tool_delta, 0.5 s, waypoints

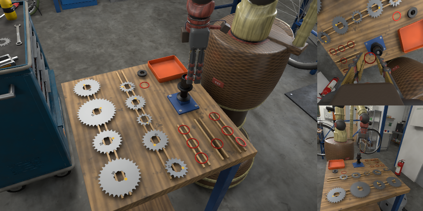R 128 499 649, 3 100 -1, -6 1 100, 40. Base. Camera 668, 2 71 70, 100 -3 0

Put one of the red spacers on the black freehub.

R513528508498503484494 B500500500
